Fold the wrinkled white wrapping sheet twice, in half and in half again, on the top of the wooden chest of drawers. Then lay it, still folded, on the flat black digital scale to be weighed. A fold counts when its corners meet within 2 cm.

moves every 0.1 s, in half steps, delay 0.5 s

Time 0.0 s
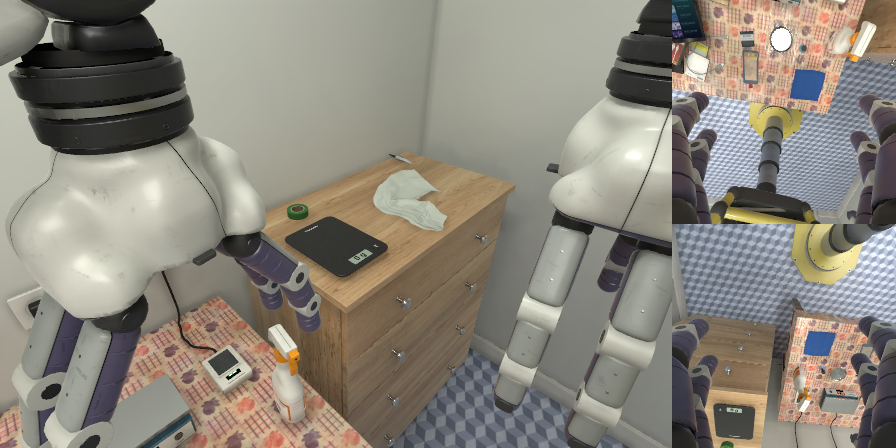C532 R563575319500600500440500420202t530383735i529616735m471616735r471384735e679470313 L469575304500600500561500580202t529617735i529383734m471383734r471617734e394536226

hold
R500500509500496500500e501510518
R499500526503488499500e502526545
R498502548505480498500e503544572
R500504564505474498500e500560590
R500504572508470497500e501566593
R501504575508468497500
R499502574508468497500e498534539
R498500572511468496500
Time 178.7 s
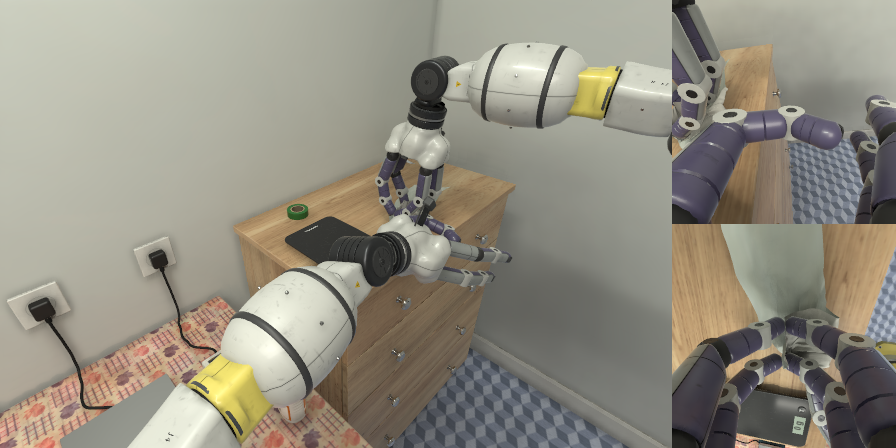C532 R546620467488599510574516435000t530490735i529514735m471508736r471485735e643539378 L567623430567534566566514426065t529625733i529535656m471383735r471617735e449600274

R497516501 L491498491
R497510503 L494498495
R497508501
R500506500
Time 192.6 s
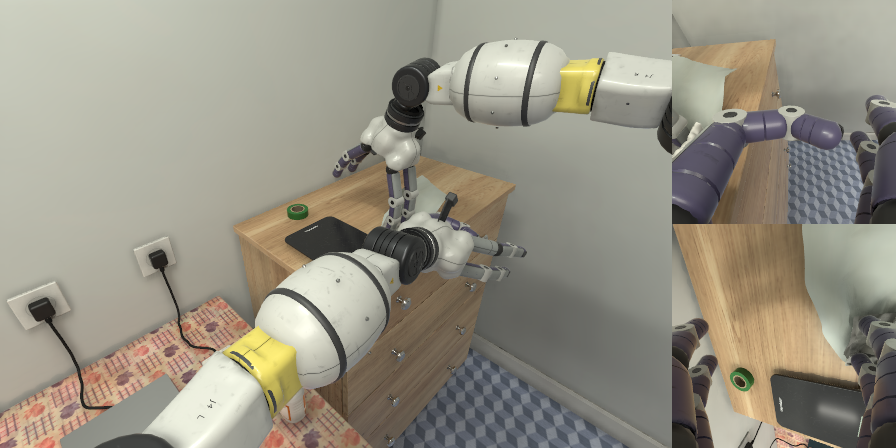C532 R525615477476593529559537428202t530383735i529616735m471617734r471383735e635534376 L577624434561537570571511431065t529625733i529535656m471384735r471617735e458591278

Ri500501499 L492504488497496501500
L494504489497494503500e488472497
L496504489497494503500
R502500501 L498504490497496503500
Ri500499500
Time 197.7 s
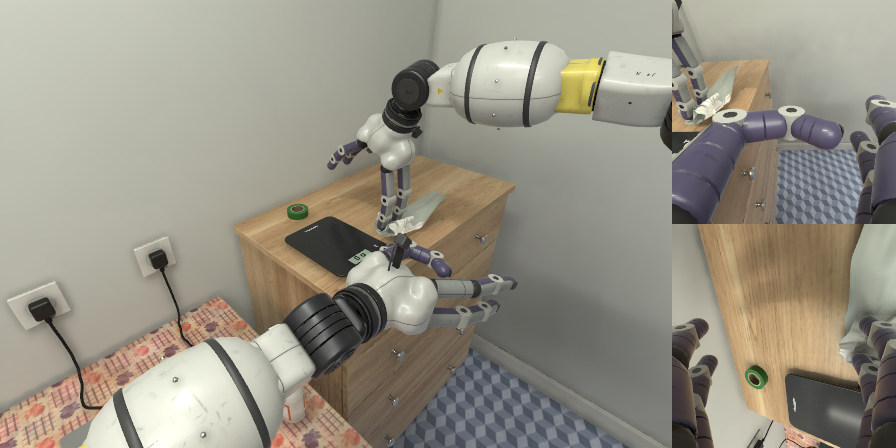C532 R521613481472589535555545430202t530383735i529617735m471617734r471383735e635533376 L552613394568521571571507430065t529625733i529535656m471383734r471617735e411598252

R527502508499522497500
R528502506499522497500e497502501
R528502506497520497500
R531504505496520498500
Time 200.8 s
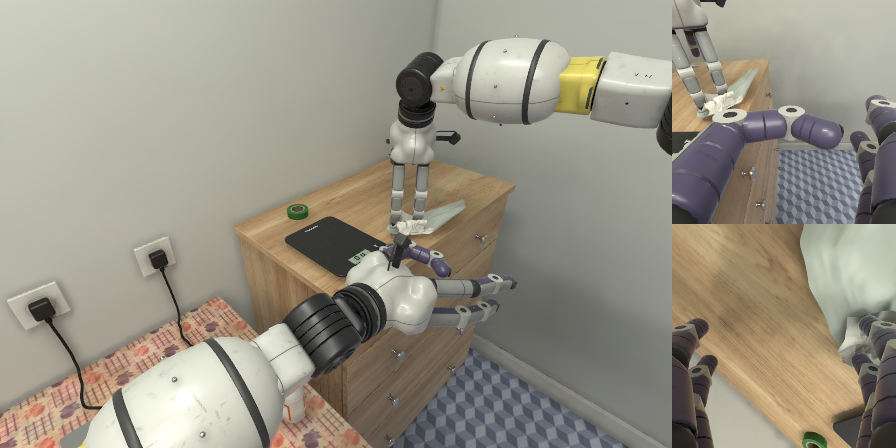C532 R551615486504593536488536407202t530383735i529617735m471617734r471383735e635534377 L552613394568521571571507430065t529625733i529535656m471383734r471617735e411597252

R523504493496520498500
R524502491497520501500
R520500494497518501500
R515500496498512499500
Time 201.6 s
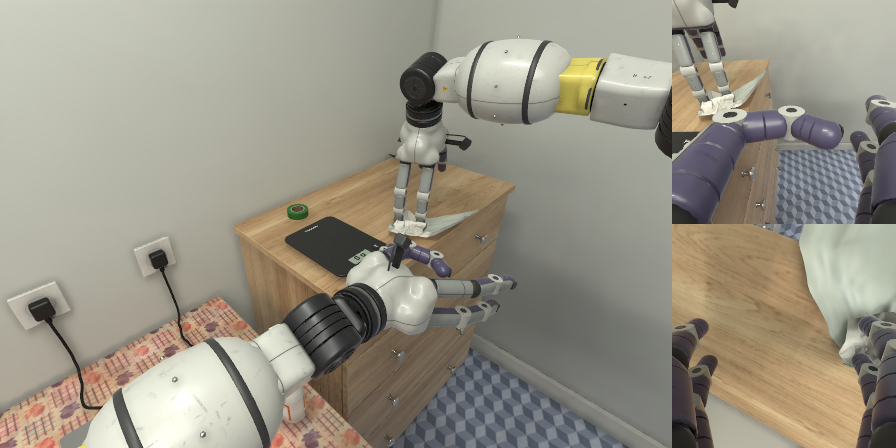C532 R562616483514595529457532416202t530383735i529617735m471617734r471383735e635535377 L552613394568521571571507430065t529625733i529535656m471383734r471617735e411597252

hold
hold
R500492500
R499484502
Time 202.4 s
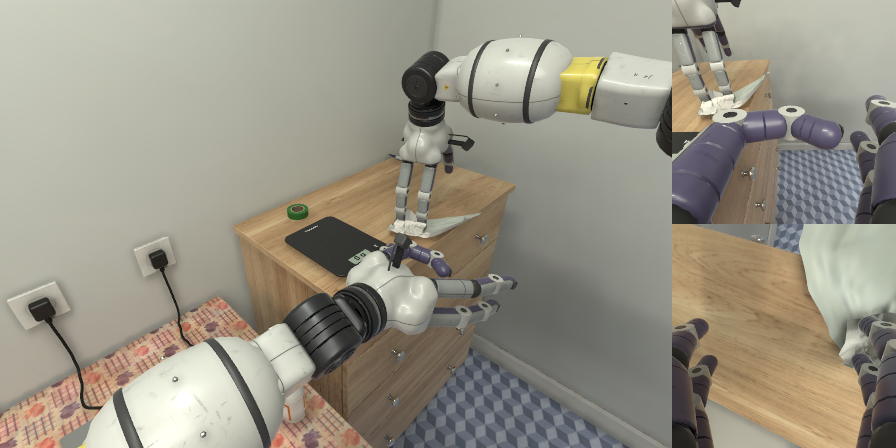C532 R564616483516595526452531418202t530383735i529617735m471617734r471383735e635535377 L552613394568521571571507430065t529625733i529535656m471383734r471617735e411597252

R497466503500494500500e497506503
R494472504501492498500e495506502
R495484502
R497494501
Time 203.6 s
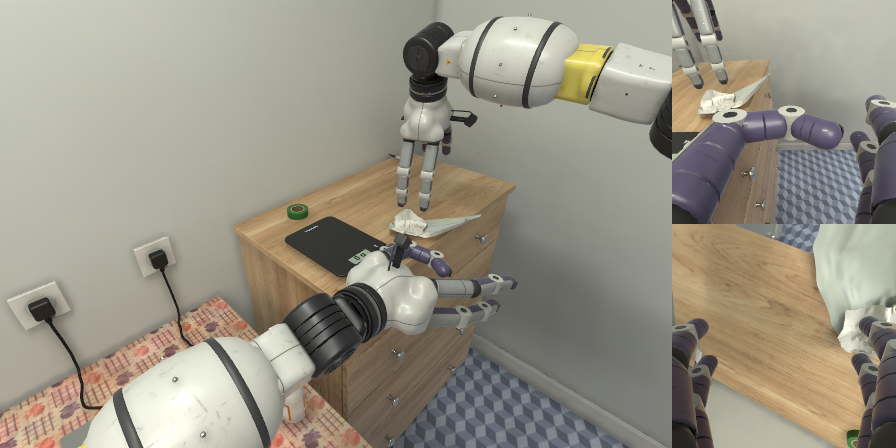C532 R563603484514595528458531415202t530383735i529617735m471617734r471383735e633535377 L552613394568521571571507430065t529625733i529535656m471383734r471617735e411598252

R509528504500506500500
R509528504502506501500e506500501
R507526503502504501500
R507522503500504500500
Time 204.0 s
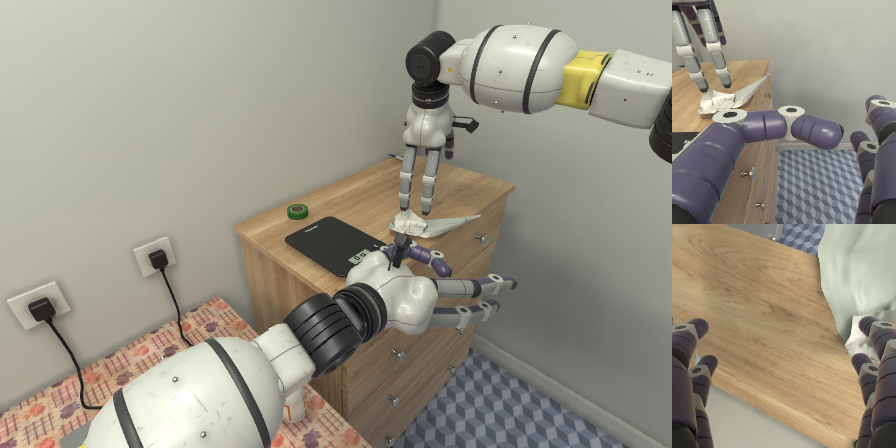C532 R565608486515595527456531416202t530383735i529617735m471617734r471383735e634537377 L552613394568521571571507430065t529625733i529535656m471383734r471617735e411598252

R506520501500504500500e500498500
R503518499500504500500
R501506498
hold
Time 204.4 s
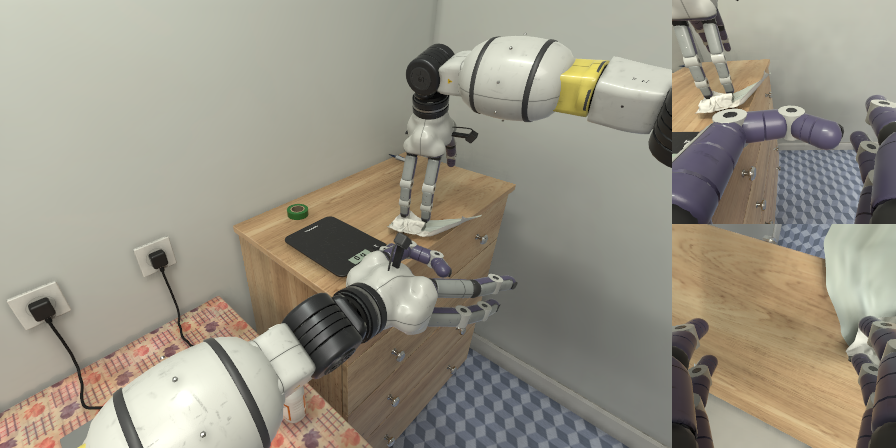C532 R567614487516595527453531418202t530383735i529617735m471617734r471383735e635538378 L552613394568521571571507430065t529625733i529535656m471383734r471617735e411598252

hold
hold
hold
hold
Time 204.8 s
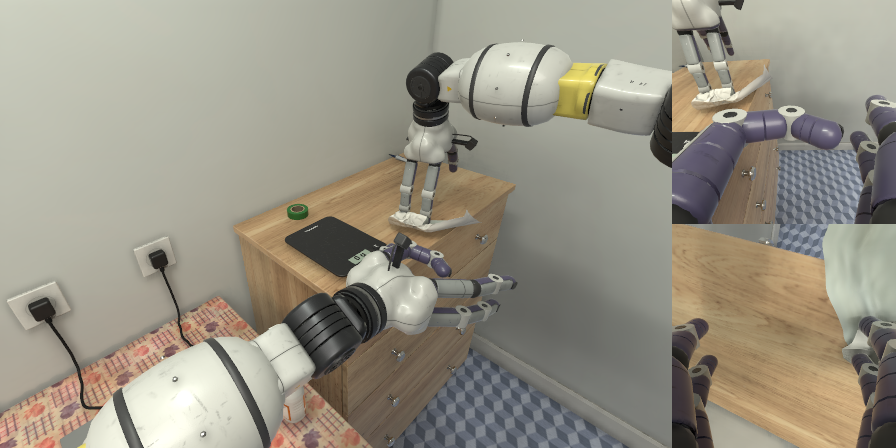C532 R568618487517595526450531419202t530383735i529617735m471617734r471383735e635538378 L552613394568521571571507430065t529625733i529535656m471383734r471617735e411597252

R500502500
hold
R500502500
hold
Rm500499501
hold
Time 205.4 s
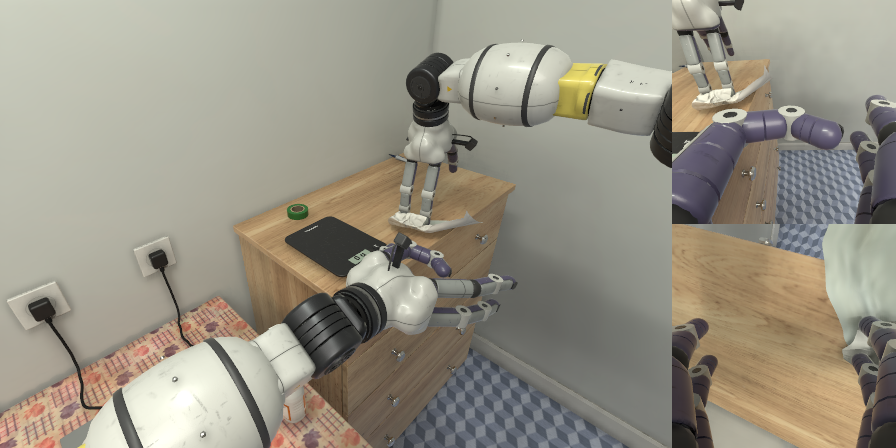C532 R568618487516595526450531419202t530383735i529617735m471617734r471383735e635538378 L552613394568521571571507430065t529625733i529535656m471383734r471617735e411597252

hold
hold
Ri500501500
L501500503
R497502501500496500500 L507496514498498504500e511478514
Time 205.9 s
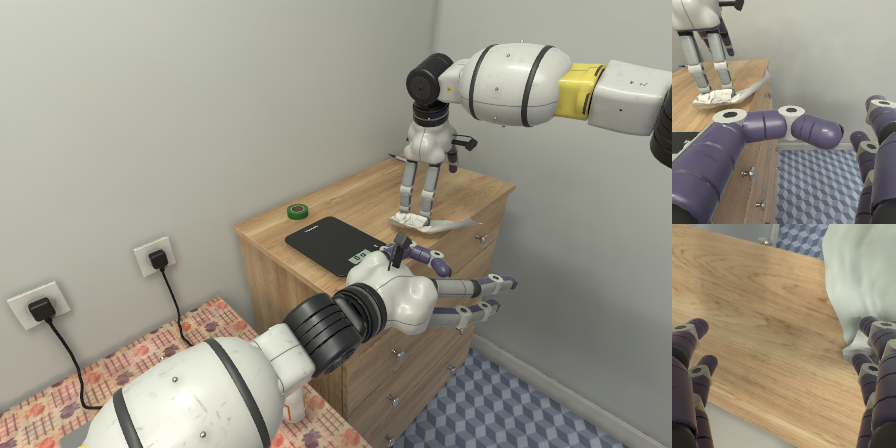C532 R568618487516595526450531419202t530383735i529617735m471617735r471383735e635538378 L552613394568521571571507430065t529625733i529535656m471383734r471617735e411598252

R493502501500494500500 L513492530497498507500
R491502500500490500500m500500499 L521488545493496510500
R487500499502488501500i500499500 L526488554491494511500
R487500500502486501500 L530488560492492514500
R487500500502486501500 L530490560491492516500
R487502500500488500500 L531492558491492516500
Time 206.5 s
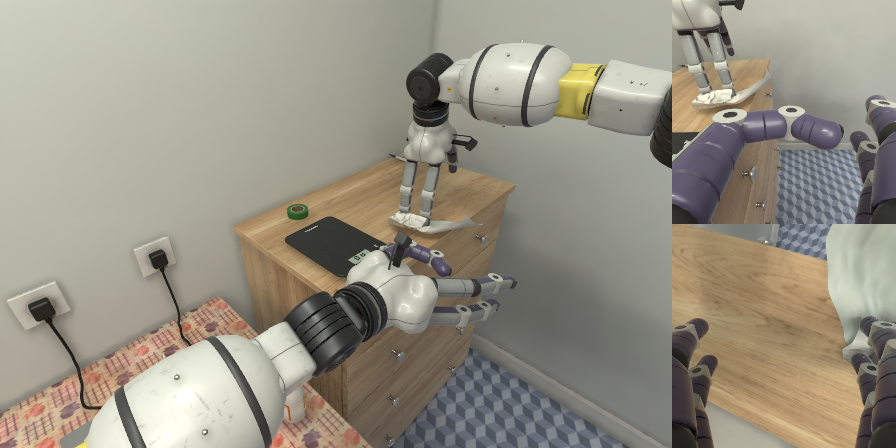C532 R568618487516595526452531418202t530383735i529617735m471617735r471383735e635538378 L552613396567521571571508430065t529625733i529535656m471383734r471617735e412596253

R491500500500492500500 L532494556492492514500
R494500499502496501500m500501500 L532496556495494511500
R498500499502498501500 L532502556497496507500
L532506556
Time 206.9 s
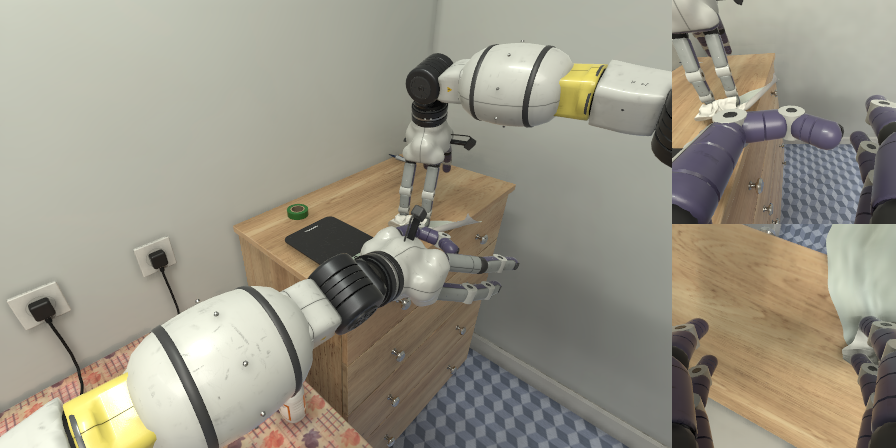C532 R565618487513595528459531414202t530383735i529617735m471616734r471383735e635538378 L558611407563530571573509432065t529625733i529535656m471383734r471617735e422582262

L531508554
L526508545
L516506532
L506504516
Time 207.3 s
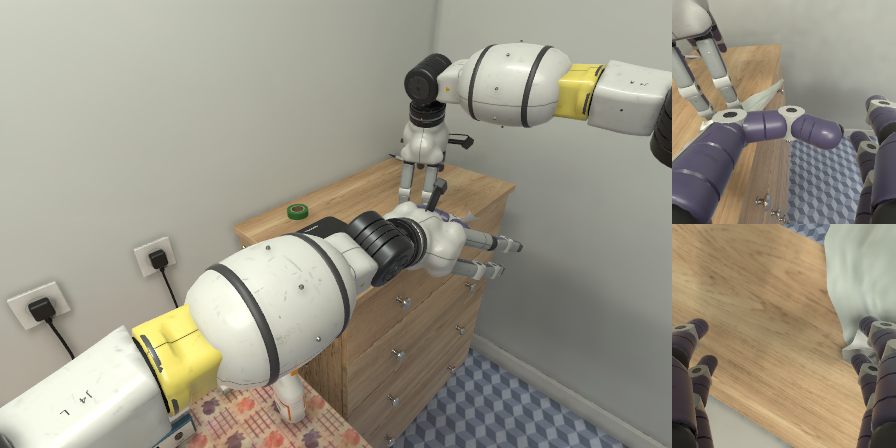C532 R563618487511595528465531411202t530383735i529616735m471616734r471383735e635538378 L565610420558540571574512434065t529625733i529535656m471383734r471617735e438571271

hold
L499502502
hold
hold
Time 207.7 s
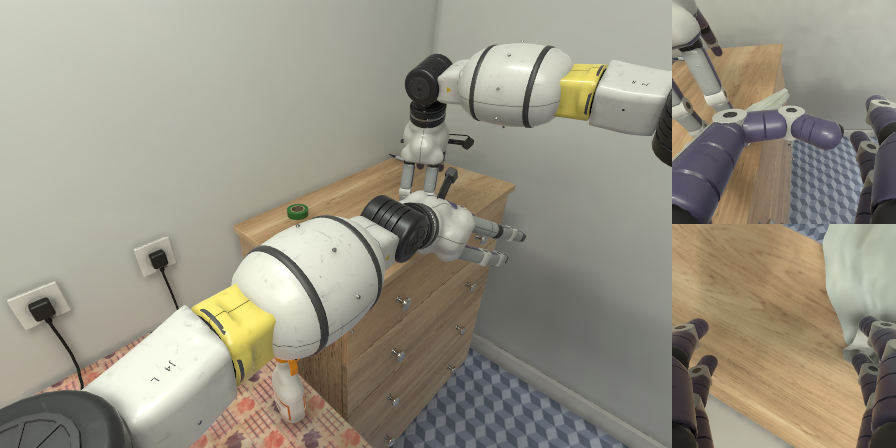C532 R563618487511595528465530411202t530383735i529617735m471617734r471383735e636538378 L571611431557541571574512433065t529625733i529535656m471383734r471617735e452573277

hold
hold
hold
hold
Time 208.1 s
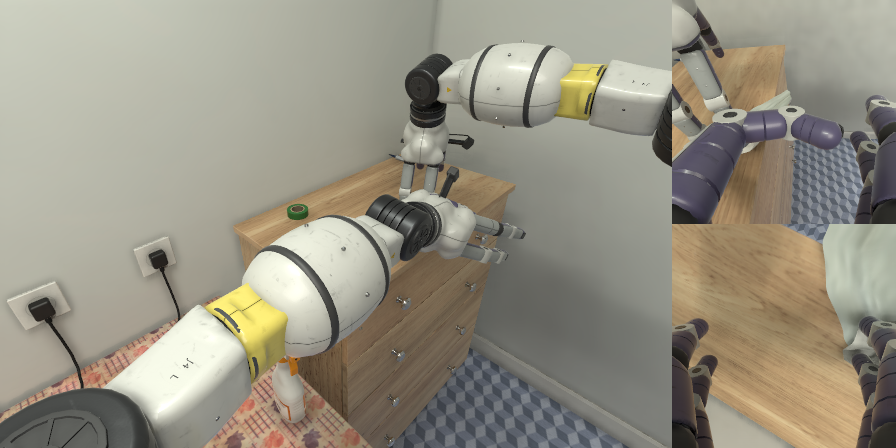C532 R563618487511595528465531411202t530383735i529617735m471617734r471383735e636538378 L572612433556541572574513434065t529625733i529535656m471383734r471617735e454574278

hold
hold
hold
L499508497
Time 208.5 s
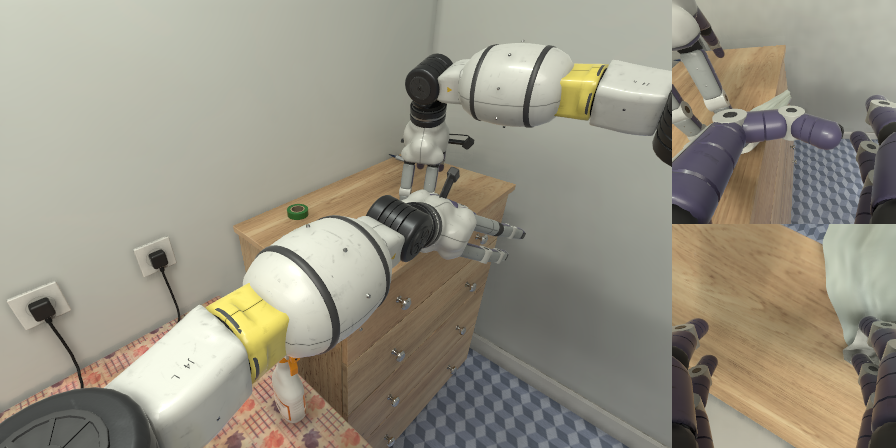C532 R563618487511595529465531411202t530383735i529617735m471617734r471383735e636538378 L572612433556541572575513435065t529625733i529535656m471383734r471617735e454574278

L500518496
L499524493
L496524489
L493526486
Rm500499501 L492526488
L494526489
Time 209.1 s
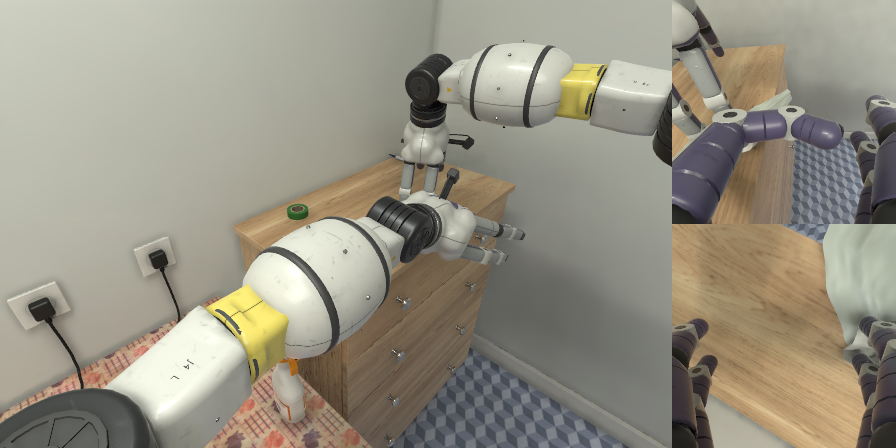C532 R563618487511595529465531411202t530383735i529617735m471617734r471383735e636538378 L572613433556541572575513435065t529625733i529535656m471383734r471617735e454574278

L497526488
L499524488e491504496
Rm500501499 L498524490
Ri500501500 L499518493
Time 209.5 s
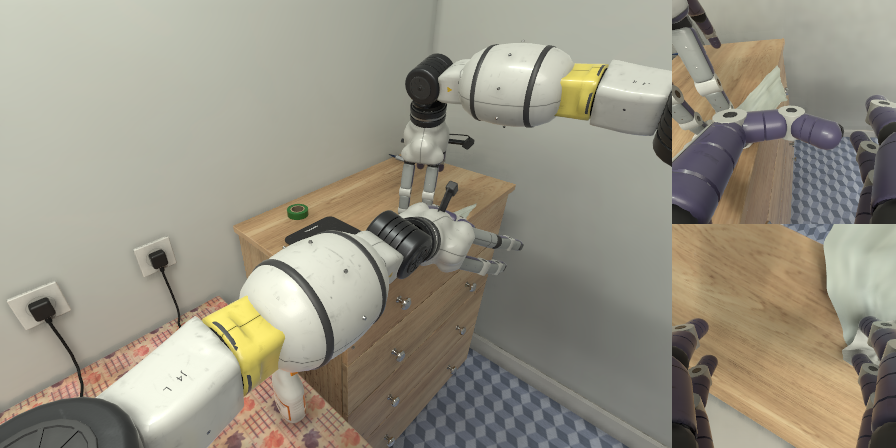C532 R563618487511595529465531411202t530383735i529617735m471617734r471383735e636538378 L571618430556541572575514435065t529625733i529535656m471383734r471617735e452576277

L499516493
L499510497
hold
hold
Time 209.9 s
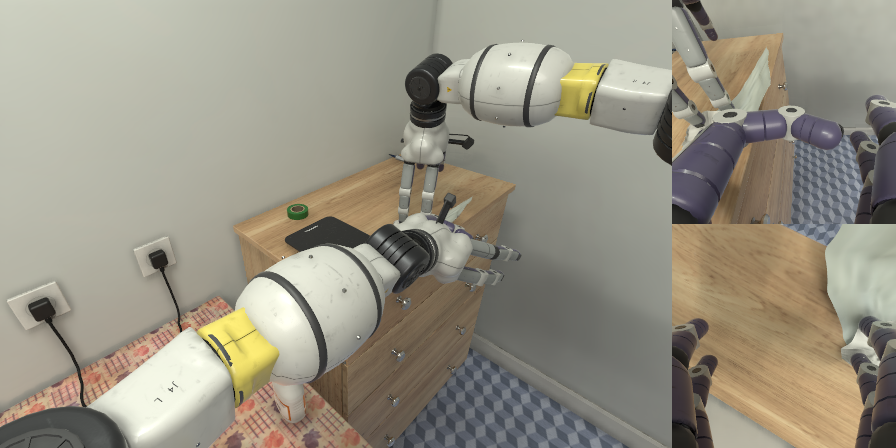C532 R563618487511595529465531411202t530383735i529616735m471616735r471383735e636538378 L570623428556540573575514435065t529625733i529535656m471382734r471617735e449577276

hold
hold
R497502501500496500500
R493502501500492500500
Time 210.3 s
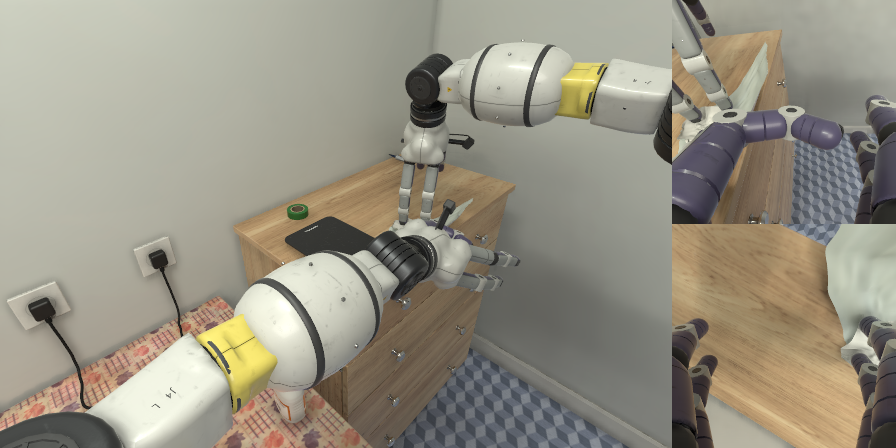C532 R563618487511595528465530411202t530383735i529617735m471617734r471383735e636537378 L570625427556540572574515435065t529625733i529535656m471381734r471617735e448579276

R488500501500488500500i500499500m500501500
R485500500501484498500
R482500501503482499500
R482500501502482501500m500501500
R483502499500482500500i500501500
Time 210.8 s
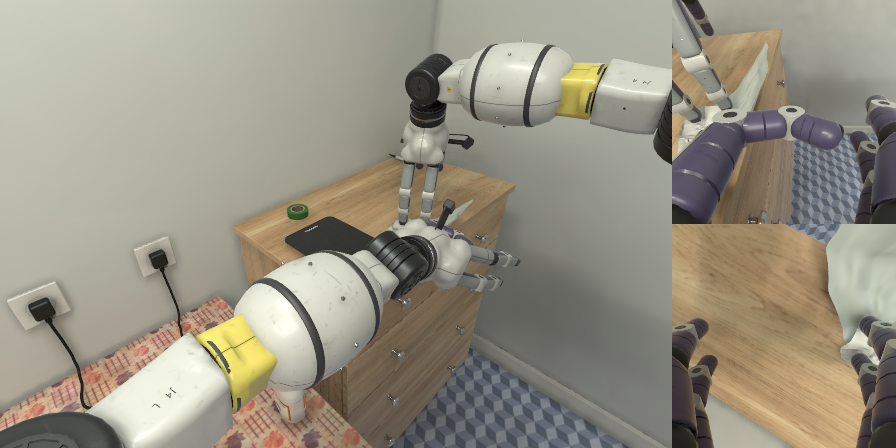C532 R562618487510595529468530410202t530383735i529617735m471617734r471383735e636538378 L570625427556541572574514435065t529625733i529535656m471381734r471617735e448579276

R484502497500482500500
R486502498500484500500m500504499
R490502498502488501500m500504498
R494502499m500505498
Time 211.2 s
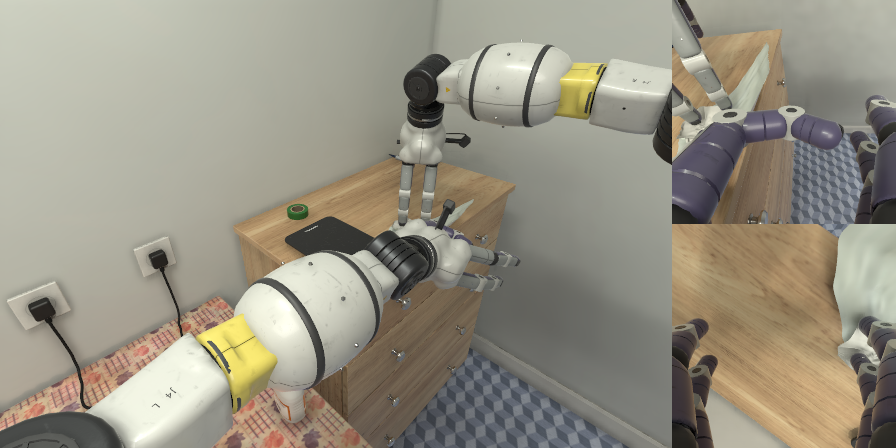C532 R559618487507595530479531407202t530383735i529616735m471615735r471383735e636537378 L570625427556541572574514435065t529625733i529535656m471382734r471617735e448579276

R498502499500498500500m500507497
R500502500
Ri500499500m500507497
Rm500508497
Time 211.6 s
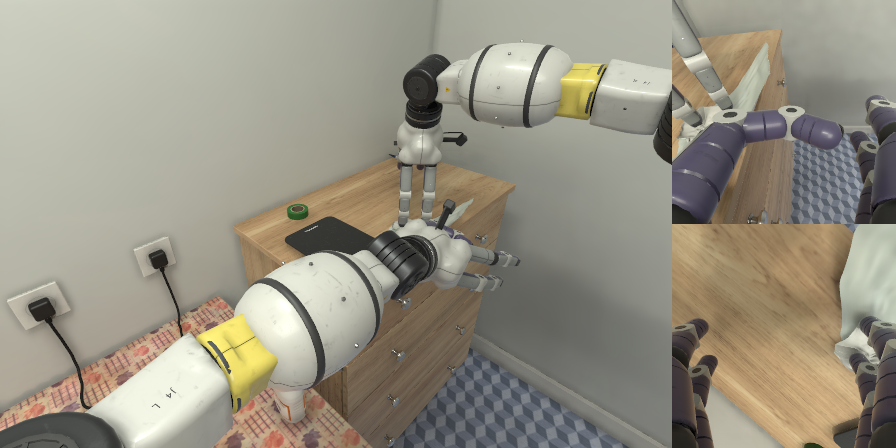C532 R555618487504595530490531405202t530383735i529617735m471614736r471383735e636538378 L570625427556541572574514435065t529625733i529535656m471382734r471617735e448579276

hold
hold
Rm500507497
R500498500 L498498499
R500492500502500501500 L498486495
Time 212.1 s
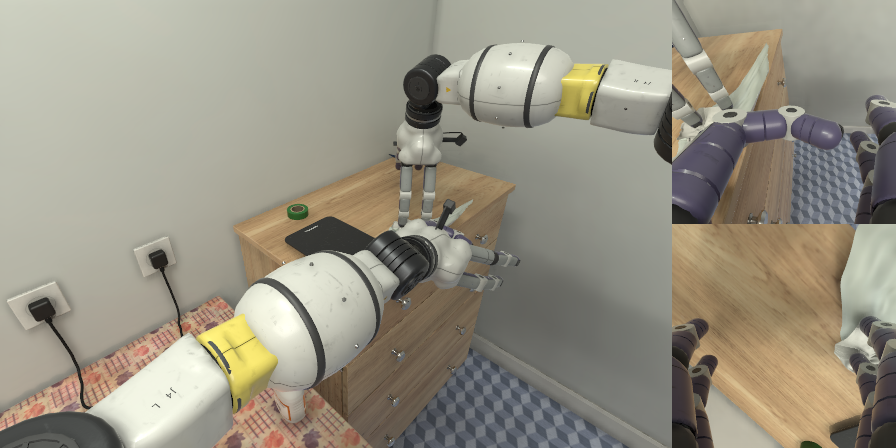C532 R555618487503595530492531405202t530383735i529617735m471615735r471383735e636538378 L570625427556541573575514435065t529625733i529535656m471382734r471617735e448579276

R499482497504500500500 L497474488
R501470498505502498500m500501500 L490462473
R502462501507504499500m500496502 L484460462
R503462503509508500500m500495502e503486493 L477468454
R507466508509508500500 L478476448502502496500
R505472513512506497500m500498501 L474486446504506491500
R499474517517504497500 L470494449506508487500
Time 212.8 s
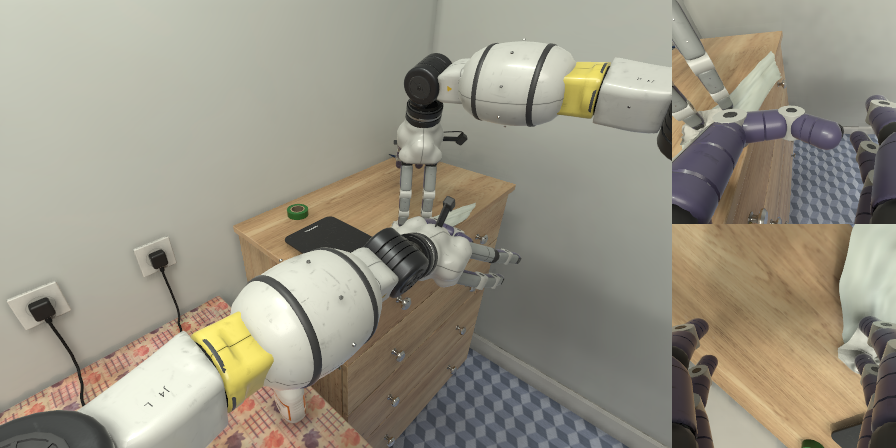C532 R555616487503595532491532406202t530383735i529616735m471622732r471383735e638536378 L570622426556541572575513435065t529625733i529535656m471383735r471617735e447577275

R494482522517502497500 L469500448507508485500
R493486530517502497500m500499500 L469502448508508486500
R492492527514502498500 L465502447508508486500e437542451
R494496519512500499500e495500502 L465502447509508484500
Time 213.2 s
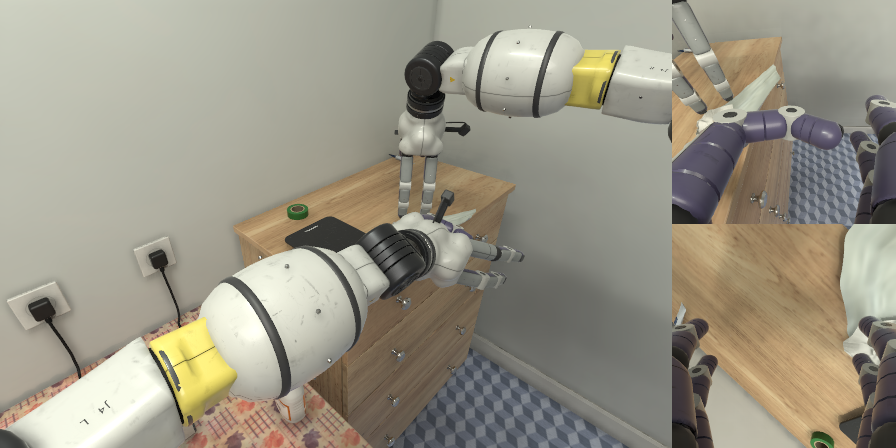C532 R556608488505592538487538409202t530383735i529616735m471618734r471383735e639533376 L565615416556540573575513435065t529625733i529535656m471383735r471617735e436576270

R498498510 L473502457506508487500
L484508468504508491500
R501500503 L493502486
hold
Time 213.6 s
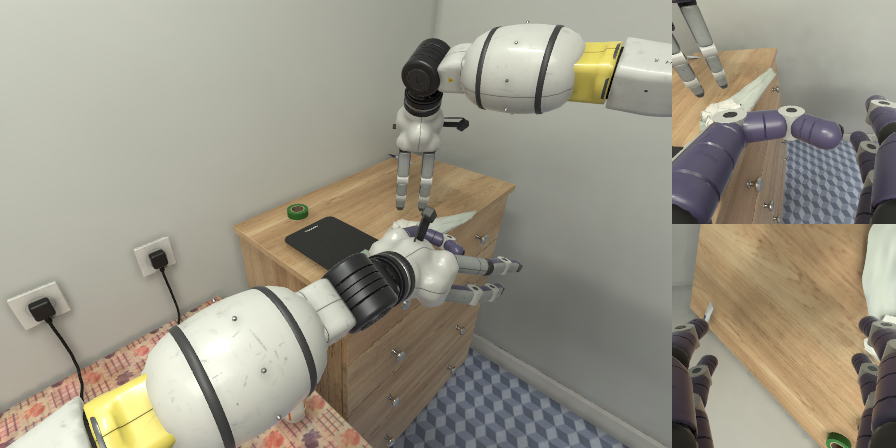C532 R555603493508587549486550415202t530383735i529616735m471617735r471383735e638529375 L558613405562531573574510433065t529625733i529535656m471383735r471617735e422587262

hold
hold
hold
hold
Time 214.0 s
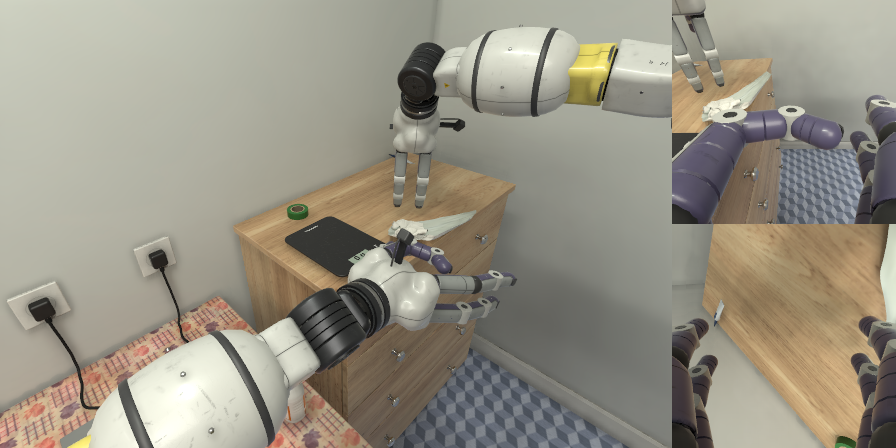C532 R554603496509584553486554417202t530383735i529616735m471616735r471383735e637529375 L552613395567522571572507431065t529625733i529535656m471383735r471617735e411595253

R496508500500492500500
R491516500500486500500
R495524502500490500500 L500500500
R497526501
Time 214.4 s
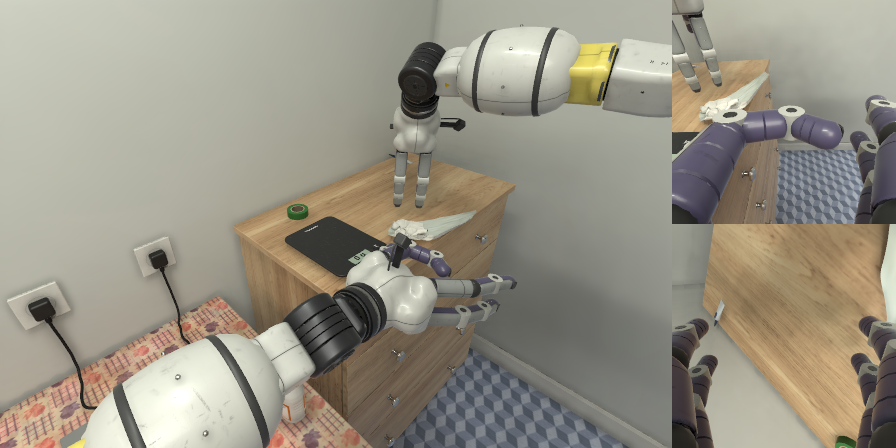C532 R554603496509584553486554417202t530383735i529616735m471616735r471383735e637529375 L552613395568521571571507430065t529625733i529535656m471383735r471617735e411594252

R498526499
R501524498
R501518498
R500514500
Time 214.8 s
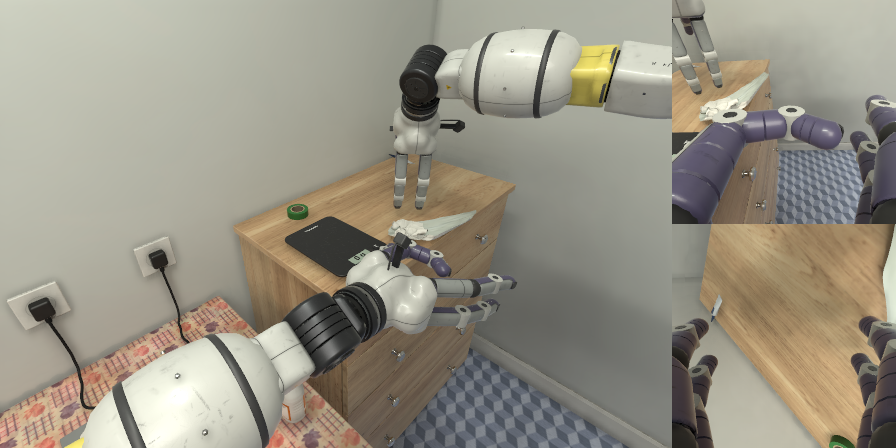C532 R553604496506584554491554416202t530383735i529616735m471616735r471383735e639530375 L552613395568521570571507430065t529625733i529535656m471383735r471617735e411594253

R500508504
R501504507i500501500
R502504510
R502504510
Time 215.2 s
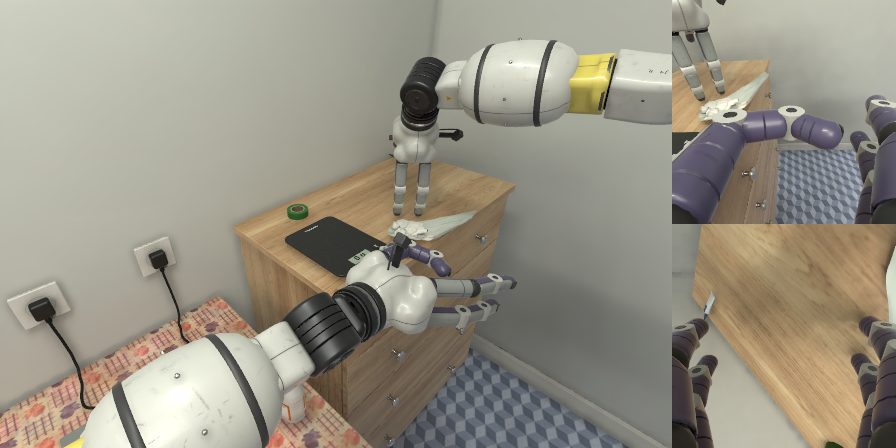C532 R553610496505584554492554416202t530383735i529616735m471616735r471383735e639532376 L552613395568521570571507430065t529625733i529535656m471383735r471617735e411594252

R502504510e503510503
R502504510i500498501
Ri500497501
hold
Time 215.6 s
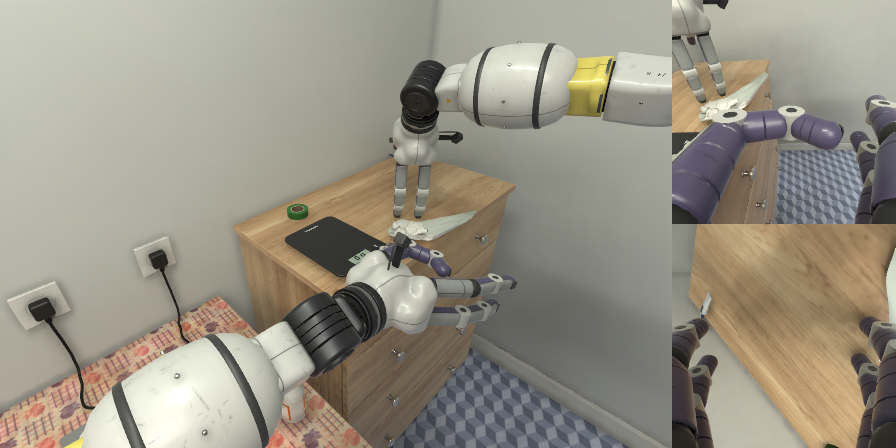C532 R553611497505584553492554416202t530383735i529617734m471616735r471383735e639532376 L552613395568521570571507430065t529625733i529535656m471383735r471617735e411594252

hold
R501494503i500497501
R500488500502500501500
R498482495497496501500i500499500
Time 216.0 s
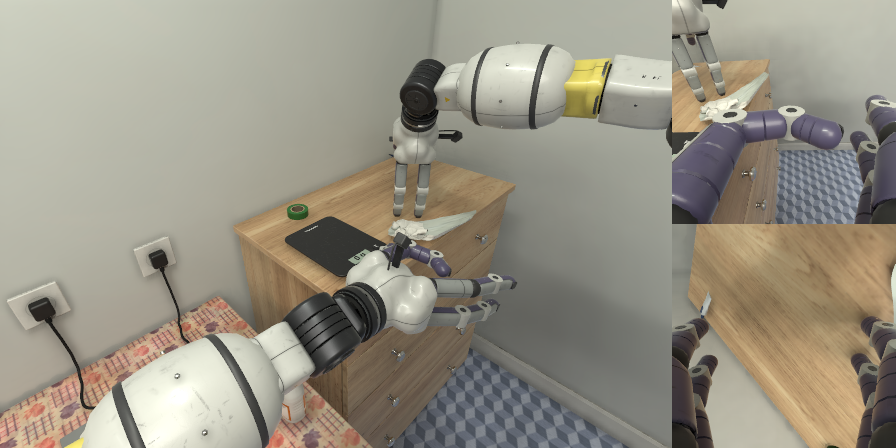C532 R553612498505585553492553415202t530383735i529619734m471616735r471383735e638534377 L552613395568521570571507430065t529625733i529535656m471383735r471617735e411594252

R494480489496490500500i500501500
R491486481494486499500
R487492474491486500500
R489496475491488500500
